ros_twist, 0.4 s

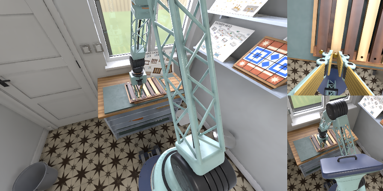R 648 35 92, 0 0 -100, 0 -100 0, 14. Camera 56 185 749, 64 -21 -74, -32 -95 0

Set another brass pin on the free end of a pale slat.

twist: {linear: {x: 0.000, y: 0.000, z: -0.016}, angular: {x: 0.00, y: 0.00, z: 0.00}}
gripper: {position: 0.000}
